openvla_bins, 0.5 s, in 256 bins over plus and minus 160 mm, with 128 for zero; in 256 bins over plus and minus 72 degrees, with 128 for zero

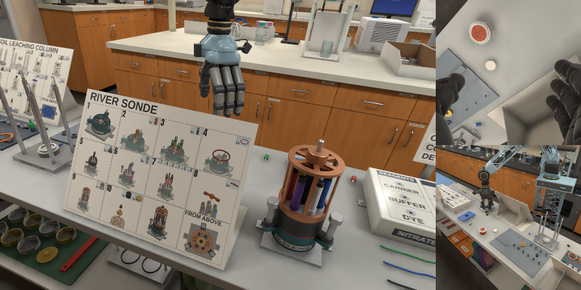R -8 -130 724, -6 86 51, 44 48 -76, 127, tips 0 -76 176, 30 73 178, 0 74 178, -30 73 178. Base. Camera 480, 6 -86 -51

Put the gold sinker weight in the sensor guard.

53 129 156 130 106 114 211 128 128 128 128 128 128 128 128 128 128 128 128 128 128 128
